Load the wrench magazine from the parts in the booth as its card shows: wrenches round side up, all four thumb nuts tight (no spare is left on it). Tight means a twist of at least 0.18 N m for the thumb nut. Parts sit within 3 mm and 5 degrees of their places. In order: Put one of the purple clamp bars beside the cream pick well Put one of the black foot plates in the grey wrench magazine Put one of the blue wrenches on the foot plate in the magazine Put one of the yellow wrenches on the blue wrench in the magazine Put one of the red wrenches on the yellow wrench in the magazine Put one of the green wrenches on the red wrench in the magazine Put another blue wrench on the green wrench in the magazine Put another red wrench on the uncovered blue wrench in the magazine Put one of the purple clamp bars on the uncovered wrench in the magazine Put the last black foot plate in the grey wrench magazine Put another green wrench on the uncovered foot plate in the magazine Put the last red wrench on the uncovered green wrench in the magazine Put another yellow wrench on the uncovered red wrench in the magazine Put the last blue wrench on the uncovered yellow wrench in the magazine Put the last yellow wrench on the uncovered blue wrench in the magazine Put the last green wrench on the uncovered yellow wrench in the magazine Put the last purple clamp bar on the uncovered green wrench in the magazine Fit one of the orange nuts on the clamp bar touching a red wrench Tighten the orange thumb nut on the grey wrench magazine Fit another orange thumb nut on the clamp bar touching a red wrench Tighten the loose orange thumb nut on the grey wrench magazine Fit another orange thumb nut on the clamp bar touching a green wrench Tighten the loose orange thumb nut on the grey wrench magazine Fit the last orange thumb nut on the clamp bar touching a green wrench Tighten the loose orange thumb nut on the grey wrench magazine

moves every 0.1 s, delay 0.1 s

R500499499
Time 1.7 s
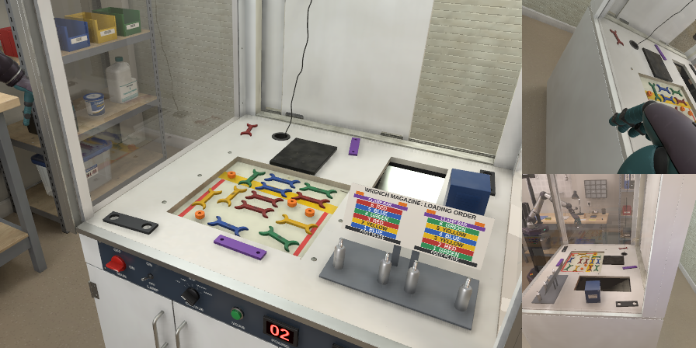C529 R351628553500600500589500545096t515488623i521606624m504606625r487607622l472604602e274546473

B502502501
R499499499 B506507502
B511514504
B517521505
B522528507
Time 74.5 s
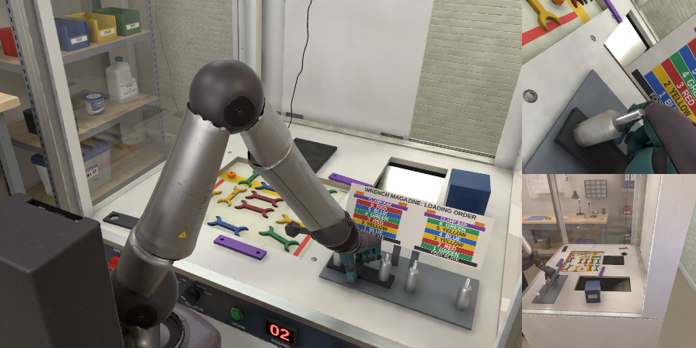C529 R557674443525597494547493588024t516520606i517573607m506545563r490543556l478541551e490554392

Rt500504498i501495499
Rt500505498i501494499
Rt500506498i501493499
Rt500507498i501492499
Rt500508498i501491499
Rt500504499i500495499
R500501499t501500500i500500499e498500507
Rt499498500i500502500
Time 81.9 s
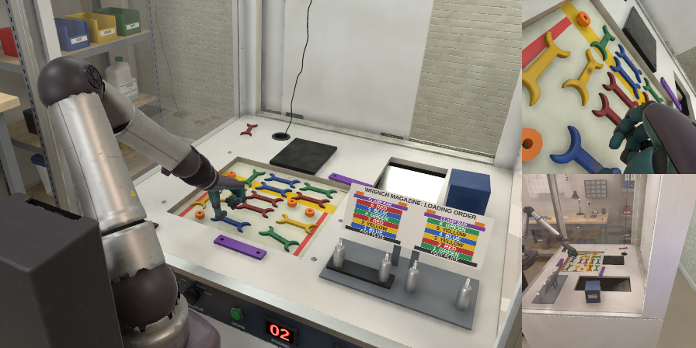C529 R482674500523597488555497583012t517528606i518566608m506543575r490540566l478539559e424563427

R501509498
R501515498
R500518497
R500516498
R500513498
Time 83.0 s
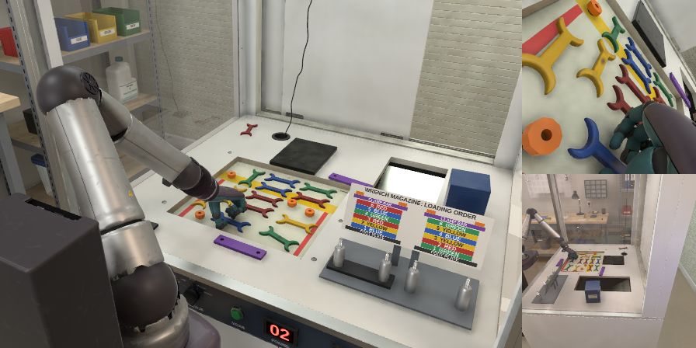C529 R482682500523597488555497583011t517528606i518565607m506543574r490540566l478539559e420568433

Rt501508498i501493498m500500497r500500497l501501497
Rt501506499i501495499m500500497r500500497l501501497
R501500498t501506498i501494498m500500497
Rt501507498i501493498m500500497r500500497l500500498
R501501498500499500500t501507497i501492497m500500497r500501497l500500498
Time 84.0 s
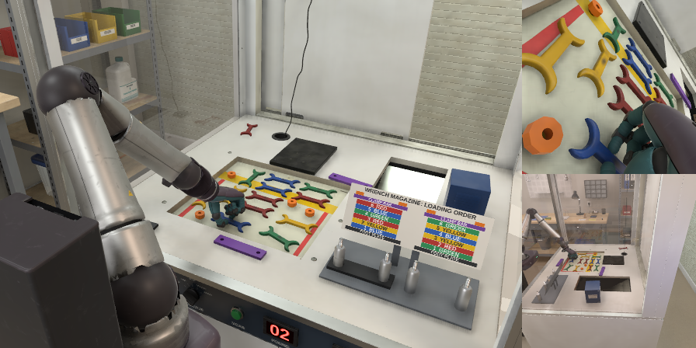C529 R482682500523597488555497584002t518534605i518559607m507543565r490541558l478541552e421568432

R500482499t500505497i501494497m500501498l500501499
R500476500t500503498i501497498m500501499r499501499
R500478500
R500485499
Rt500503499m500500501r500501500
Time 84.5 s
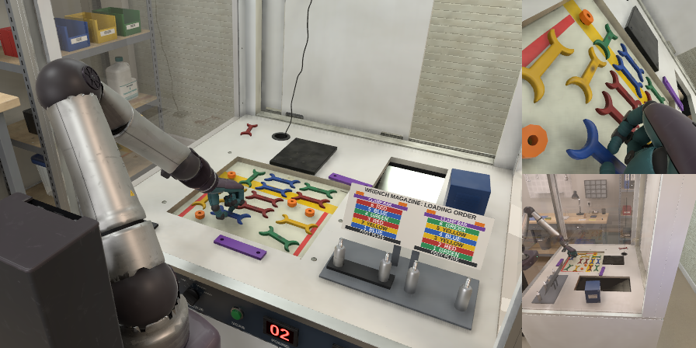C529 R482675500523597489555497584003t518534606i519559607m507545563r490542556l478542551e424563427

hold
hold
hold
R509496492
R518491485
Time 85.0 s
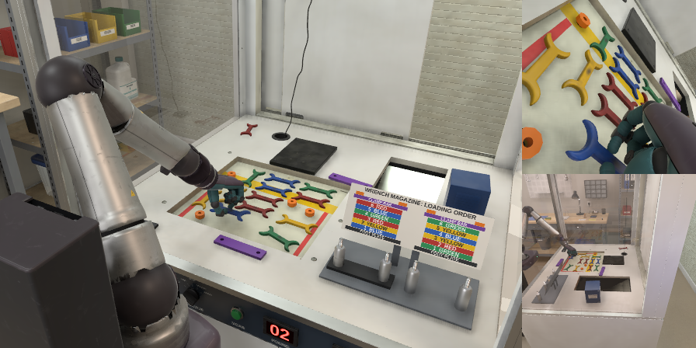C529 R482673500523597488555497584003t518534606i519559607m506545564r490543556l478542551e424562426

R530485475501499501500
R538481469
R544479463
R546479460501499501500
R546479459501498501500
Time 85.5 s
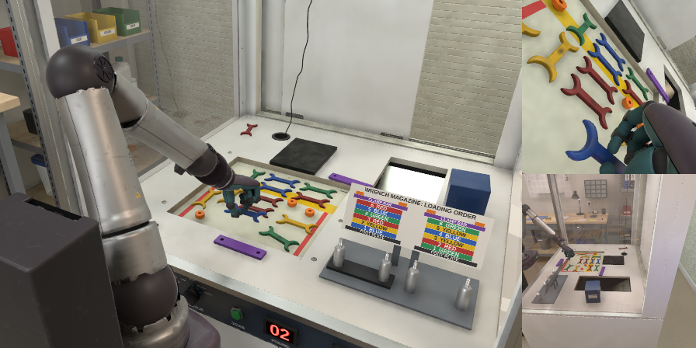C529 R494667490523597489554497584003t518534606i519559607m506545564r490543556l478542551e433556419

R546479459
R546479460500499501500
R545479461500499501500
R543481464
R540483466e520495470
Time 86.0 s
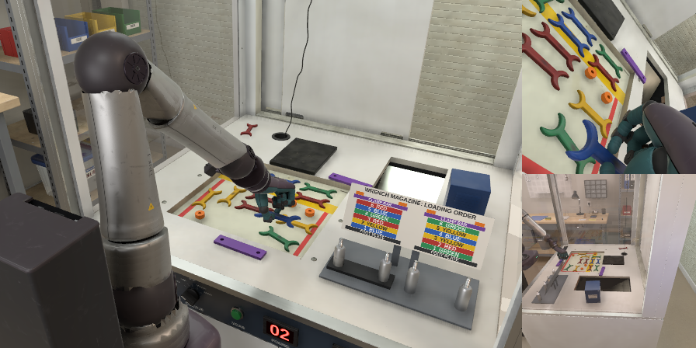C529 R514659473521597490552497585003t518534606i519559607m506545564r490543556l478542551e451548402

R539485468500499500500e513498478
R539487469e510499485
R540488470501498501500e510500490
R545492469
R550495467501498501500
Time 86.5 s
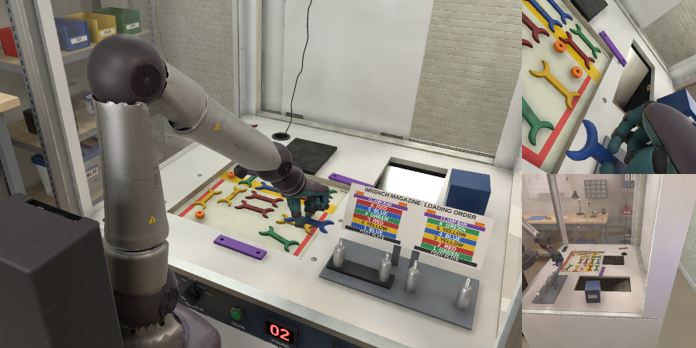C529 R531652459520597491551497586003t518534606i519559607m506545564r490543556l478542551e458546392

R553499467
R552502468501498500500i500496498
R545505473t500505498i500495498
R535506479501499500500i501494498
R522505486t500507497i501493497m500500499
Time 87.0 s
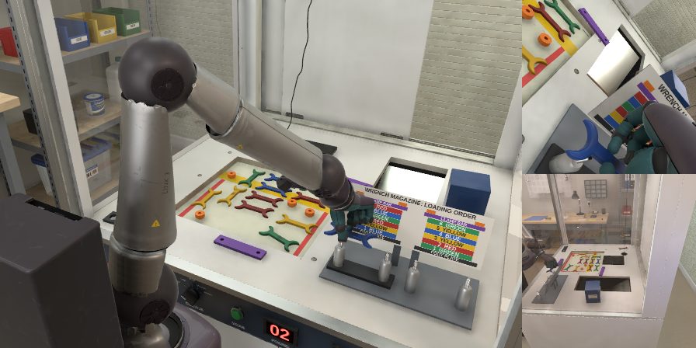C529 R552652446519598493549497587004t518534606i518559607m506545564r490543556l478542551e468548394

Rt500505498i501495498
Ri501496498
Rt501504498
Rm500500501
Rt500504498
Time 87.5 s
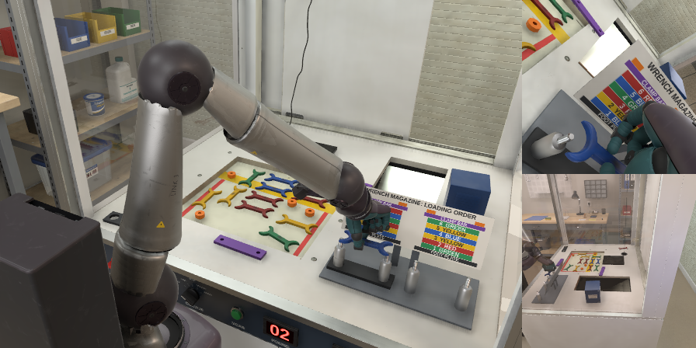C529 R558654442519598493549496587003t518534606i519559608m507545563r490543556l478542551e473549395

hold
hold
R499499500
hold
hold
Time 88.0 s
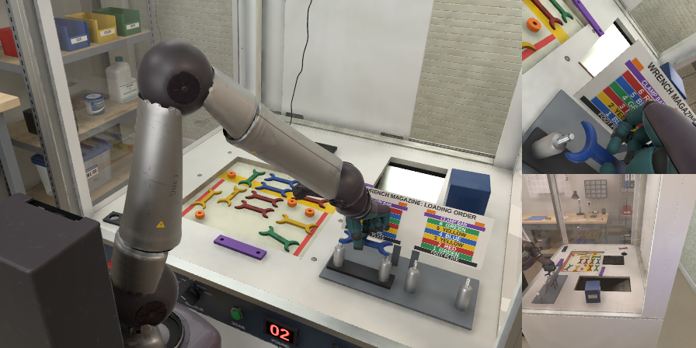C529 R558653442519598493549496587003t517534606i519559608m506545564r490543556l478542551e473549395

hold
R499508500501501501500
R500516500501502502500
R500524500
R500527499
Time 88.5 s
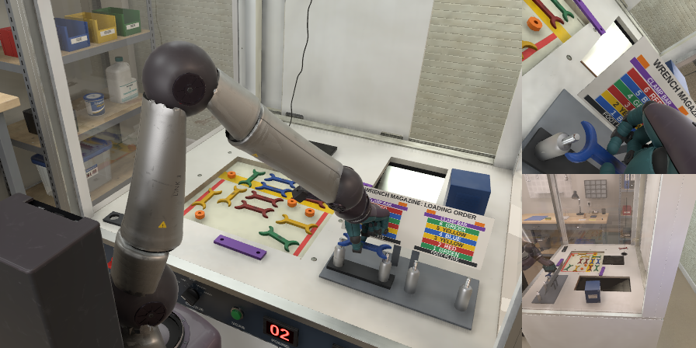C529 R558658443518598494550497586003t517534606i519559608m506545564r490543556l478542551e476550396

R499528499
R498528499499500498500
R498525500
R499521500499500498500
R499517499
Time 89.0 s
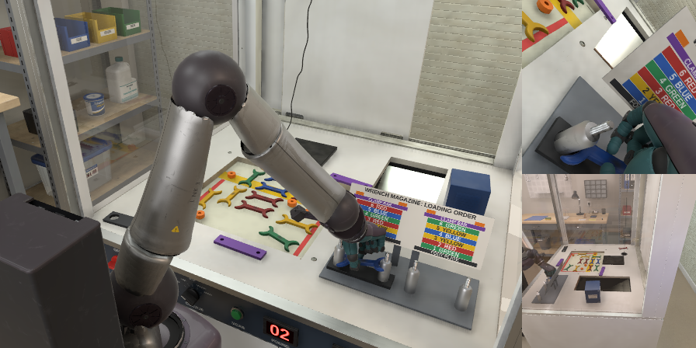C529 R557669443519598493550497586003t517534606i519559608m506545564r490543556l478542551e484552395

R499512499
R499507499
hold
Rt501505498
Ri500495497
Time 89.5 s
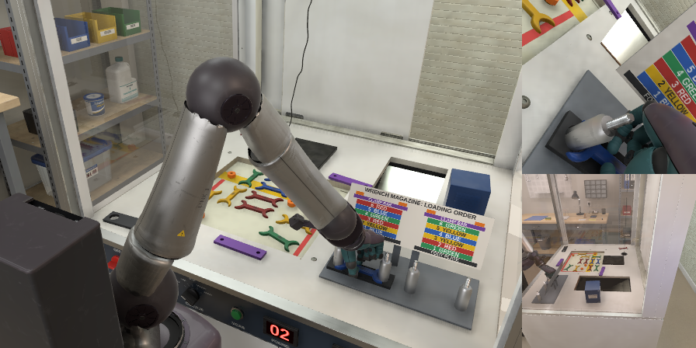C529 R557673443520598493550496586003t517534606i519559607m506545564r490543556l478542551e489554393

Rt502506498i501494497m500500499
Rt501507497i501493496
Rt501504498i501496498
Rt499500500i500500501m500500501
Rt500498500i500502500m500500501
R500501499t500495501i499504500
R500497498t500495500i499505500
R499490496t500496501
R497479495t500498500i500503500m500500501r500500501l500500501
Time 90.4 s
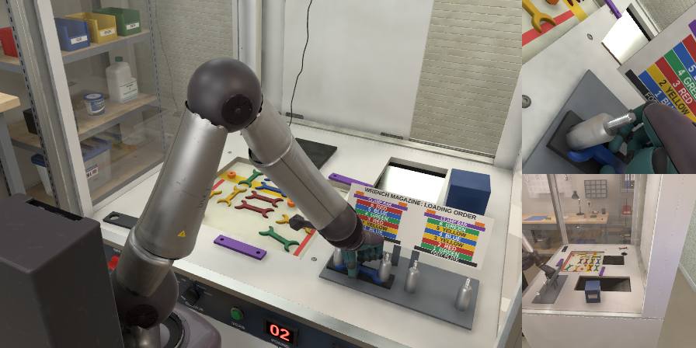C529 R557673443519598492550497586009t517530606i518563607m506545564r490543556l478542551e489554393

R496469493m500499505r500497503l501498503
R494459495t501500500i500501500m500500506r500498506l501497504
R490450499m500500506r500500504l500499504
R480454509499500500500m500500505r500500503l500499503
R466469520m500499504r500500502
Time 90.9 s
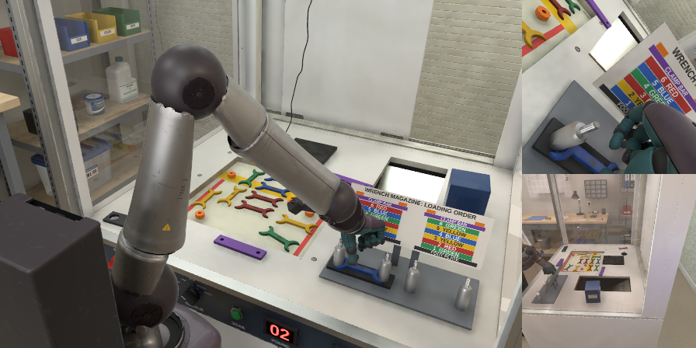C529 R555659441520598493550496586012t517528606i518565607m506545570r490541561l478540555e475549394

R456489531499500499500r500500502l501500502
R452502537r500500502l501500502
R455511541500501499500m500500501r500500502
R461516545500501499500r500500502l500500502
R469520550
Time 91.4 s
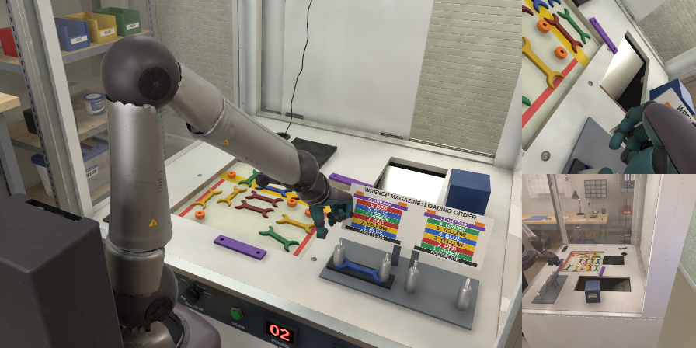C529 R539653454521597491550497586011t517528606i518566607m506543574r490541564l479539558e462547393

R477523554499500499500r500499501
R483526556
R488527557500500498500
R491527555
R493526552500500498500
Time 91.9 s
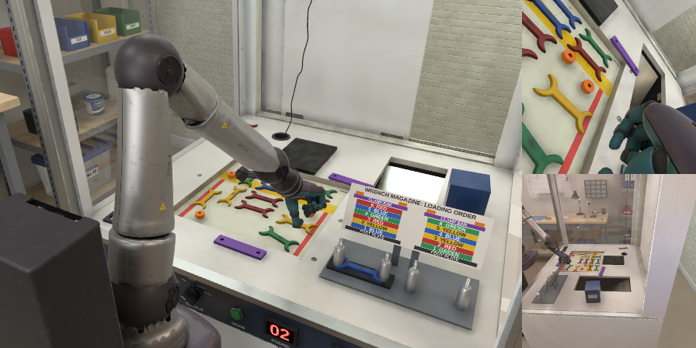C529 R529664477522597490551497586011t517528606i518566607m507543574r490540566l478539560e460551414

R495523545
R496519536
R497513525
R499507513
hold
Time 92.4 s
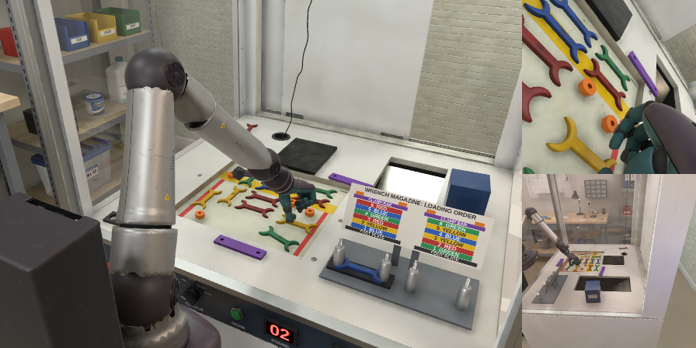C529 R527674497524597489551497586011t517528606i518566607m507543574r490540566l478539560e457562435

hold
hold
R500500499
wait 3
R501499498
hold
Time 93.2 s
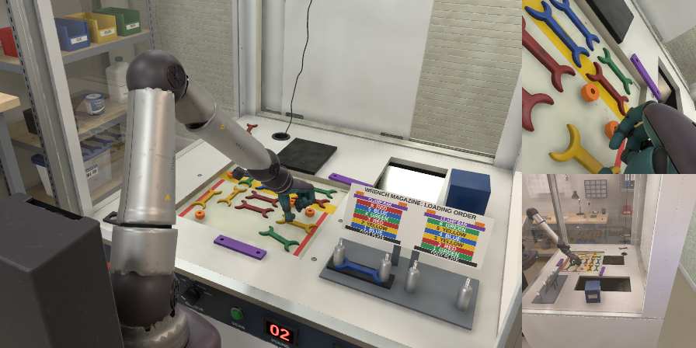C529 R527674497524597490551497586011t517528606i518566607m507543574r490540566l478539560e457562435

hold
hold
R499505499
R499510499
R499515500
R499517500
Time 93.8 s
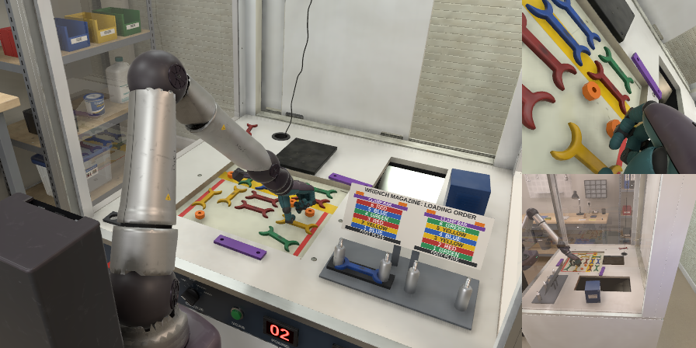C529 R527676497524597490551497586011t517528606i518566607m507543574r490540566l478539560e458562436

R499516500
R499513499
R499508499
hold
hold
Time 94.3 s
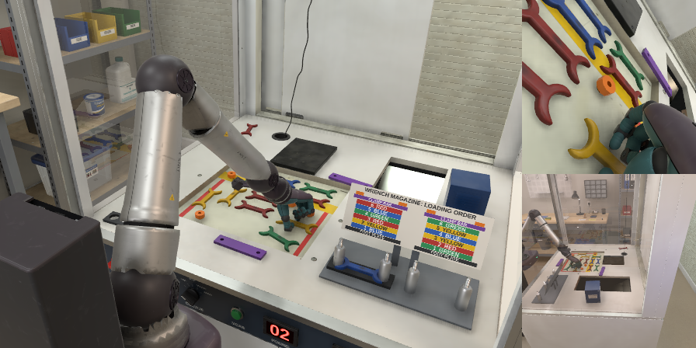C529 R527682498524597490551497586011t517529606i518566607m507543574r490540566l478539560e460565439

hold
Rt500504501i500496501
hold
Ri500496501
Rt501502500i501495500
Rt501502500
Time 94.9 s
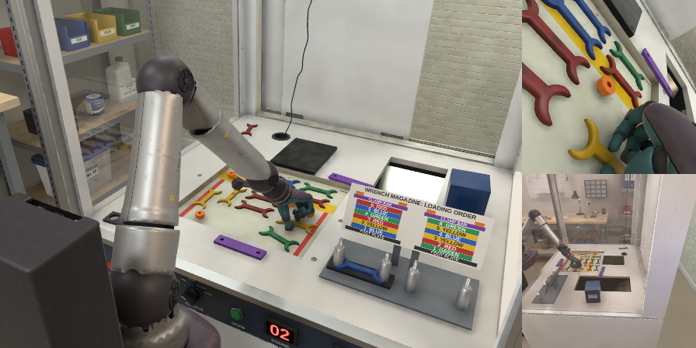C529 R527681498524597490551496586006t517532606i518562608m507543574r490540566l478539560e460565439

R500502498t501498500i501495500
R501500498t501499500i500499500
R501498498t501503498i500497498m500500498r500500498l500500498
R500492497t501508497i501495497m500500497r500500497l501500497
R500486498t501508497i501494497m500500497r500500497
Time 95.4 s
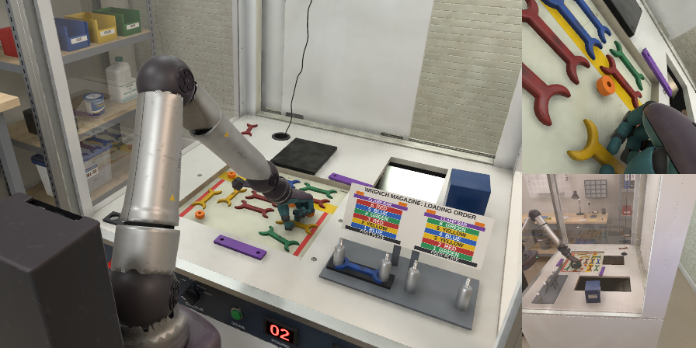C529 R527681498524597490551497586003t518533606i518559607m507544573r490540565l478539559e460565438

R500478498t500506498i501494498m500500497r500500497l501501497
R500476499t500503499i501496499m500500497r500500497
R501481499m500500497r500500497l500500498
Rt500504498m500500497r500500497l500500498
Rt500505498i500495498m500500497l500500498
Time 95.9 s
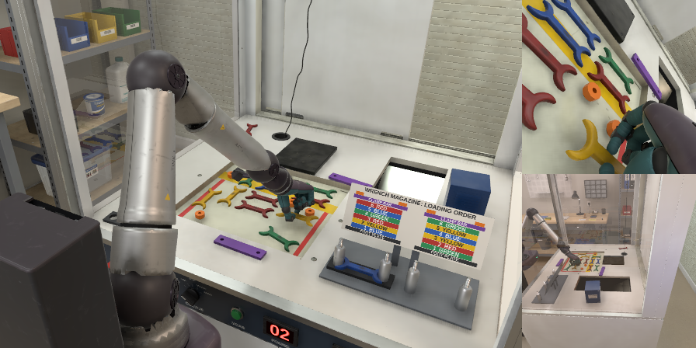C529 R527674497524597490551496586003t518533606i519558608m507544569r490540561l479540555e457562435

hold
Rm500500497r500501499l500501498
hold
R501496494
R502491485m500501499r500501499
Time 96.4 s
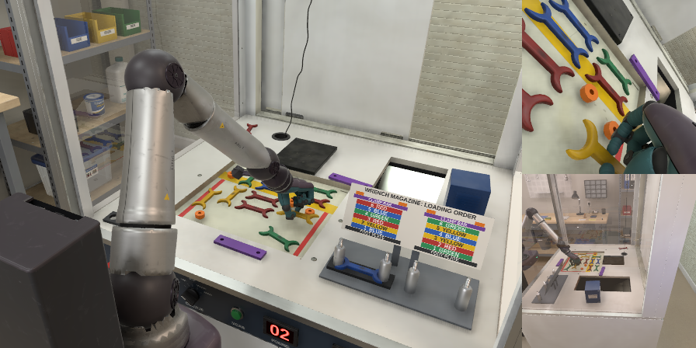C529 R527673497524597490551497586003t518533607i518558608m507544564r490541558l478541552e457561434

R504484472
R505478460501499501500
R506473452r499501499
R507469447
R507469445500499501500
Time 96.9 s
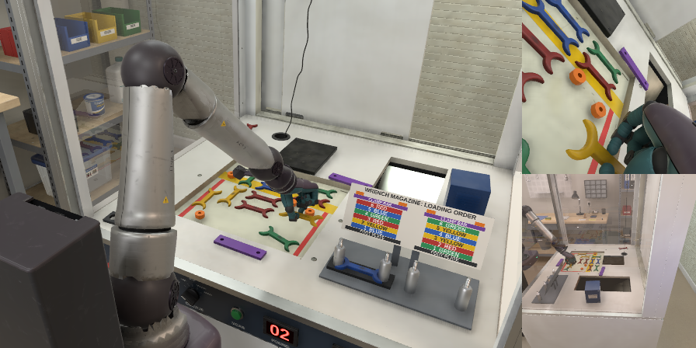C529 R528666485524597491550496586003t518533607i518558608m507545563r490542557l478541552e459554422

R509470444500498501500r500501500
R514473445
R521476448
R530482452500499501500r500500499
R540488457501499501500
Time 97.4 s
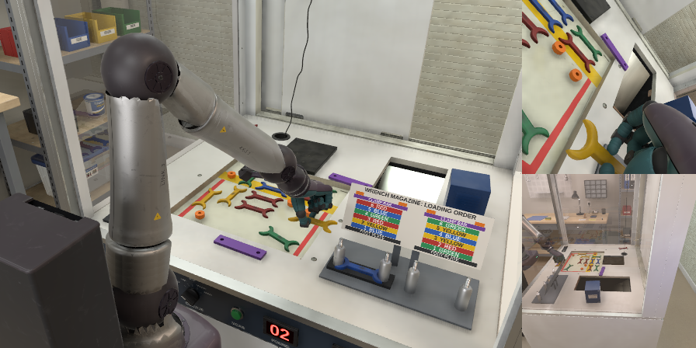C529 R533654462523597492549496587003t518533607i518558608m507545563r490543557l478541551e461547396

R547495463
R550501468501499500500
R545505474e528505508
R536505480500499500500i501494497
R524504486t500506497i501493496l500501500
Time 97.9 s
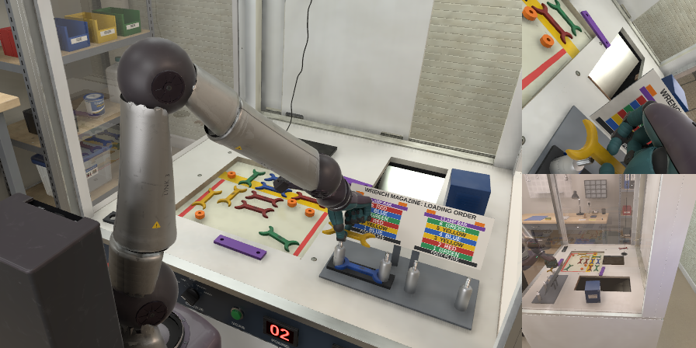C529 R551652447522597493548496588003t518533607i518558608m507545563r490543556l478541551e469548393

R513502492t500507496i502492496
Rt500505498i501495498
hold
hold
Ri501495497
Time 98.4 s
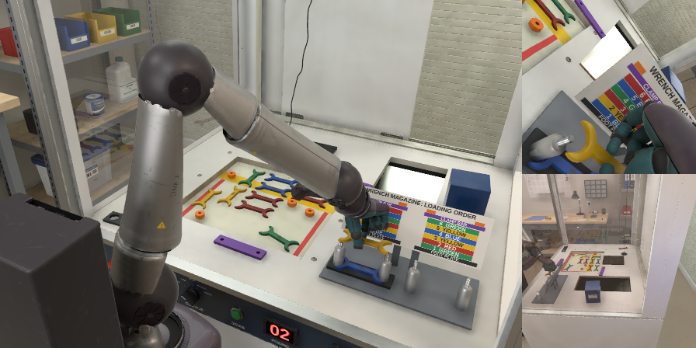C529 R558653443522597493547496588003t517533607i519558608m507545563r490543556l478542551e473549394

hold
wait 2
R499499499
hold
hold
R500507500501502501500
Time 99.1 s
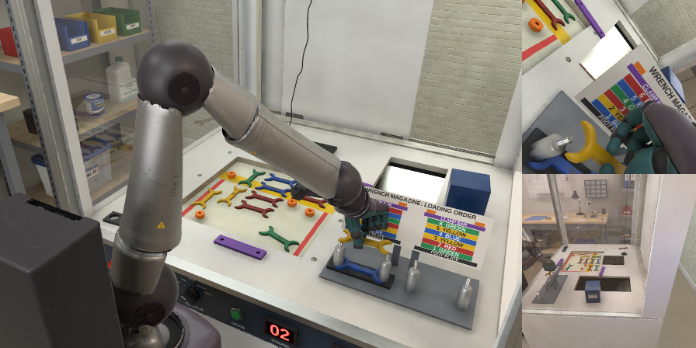C529 R558653443522597493547496588003t517533607i519558608m507545563r490543556l478542551e473549394

R500515500502503502500
R500522499502503502500
R500525498501502501500
R499525498
R499524499
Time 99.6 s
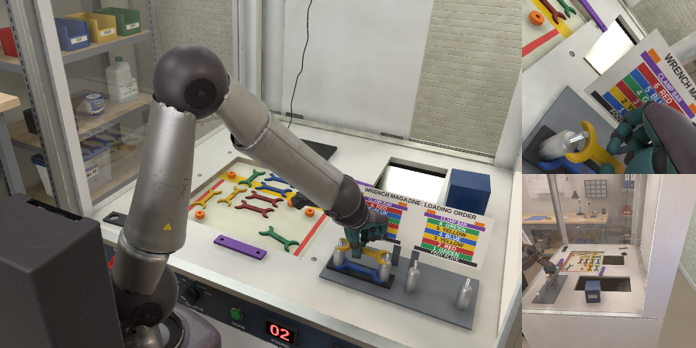C529 R558661443520598494550495587003t517533607i519558608m507545563r490543556l478542551e478550394

R499521499
R499519498
R499515498
R499511499
hold
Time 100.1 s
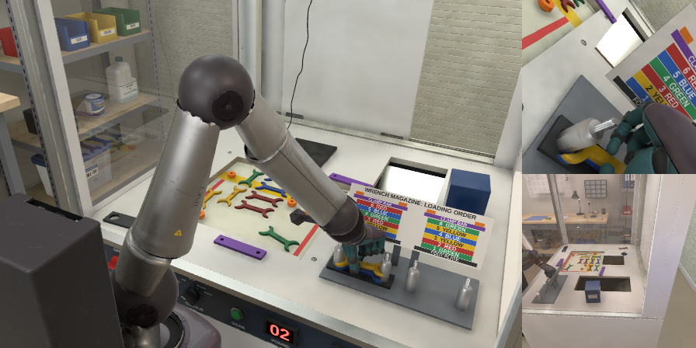C529 R558670443520598494550495586003t517533607i519558608m507545563r490543556l478542551e487553392

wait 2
Rt501506497i501494497
Rt501507497i501493496
Rt501508496i501492495
Rt500504498i500496498
Rt501500500i501500500
Rt500498500i500502500
R500500500t500495500i500504500
R499497499t500493500i499508500m500499503r500499502l500499501
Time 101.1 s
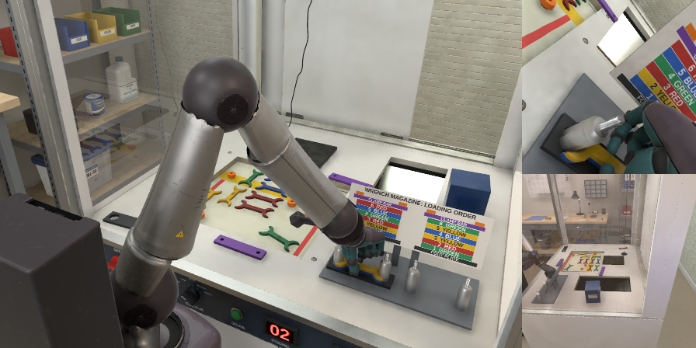C529 R557670443520598494550495586005t517532607i519559608m507545563r490543556l478542551e488553392

R498490497t500496500i499506500m500500506r500499504l501498505
R497480495t500499500m500499507l500499503
R495469493t500501500m500500506r500499506l501498503
R491460496m500500505l501498503
R485454502r500499505
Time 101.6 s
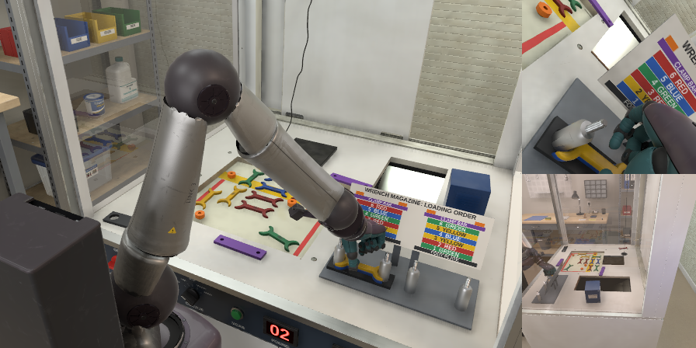C529 R557663441520598494550495587013t517527607i518566608m507544571r490541562l478539555e482551392

R474462513r500500502
R461478524499500500500r500500502l500500501
R452495533l500500501
R450505538499500499500
R454508538l500501501
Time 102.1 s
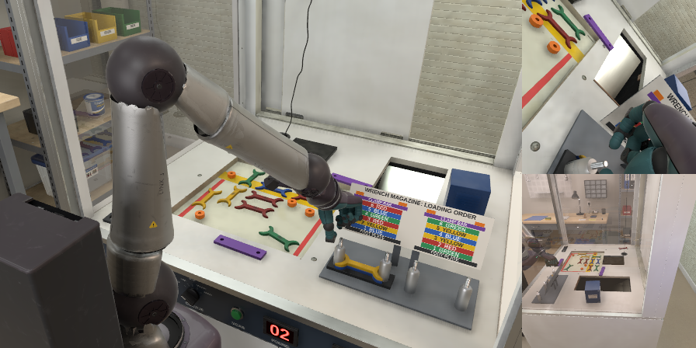C529 R542652450520598493550496587012t517528607i518566608m507544574r490540566l479538558e464547391

R459509536500499499500
R464509533
R468510534e491502522
R470512539500500500500e489504531
R470514544499500499500e485507540
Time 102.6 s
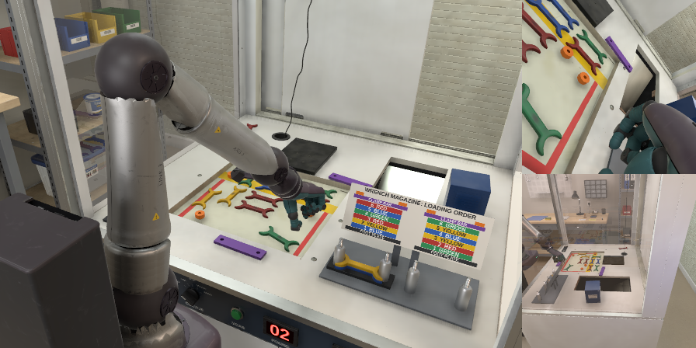C529 R526657466521597493549496587012t517528607i518566608m507544574r490540566l478539559e459547397

R469516549e478512548
R469517552
R468518553500499499500
R469519552
R469519552500499499500
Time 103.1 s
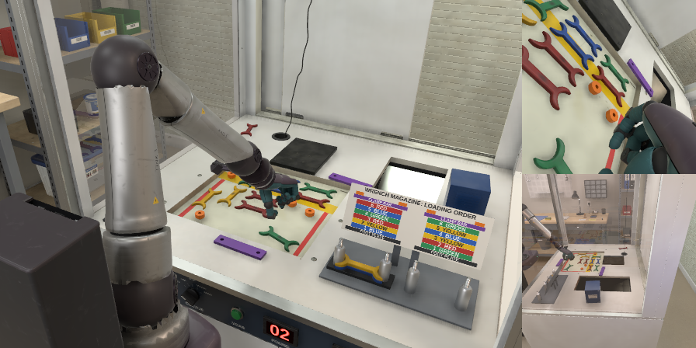C529 R513664488522597491549497587012t517528607i518566608m507544574r490540566l478539559e451552416

R469519552500500499500
R470518550500500499500
R473516545500500499500
R479513536500499499500
R484509525
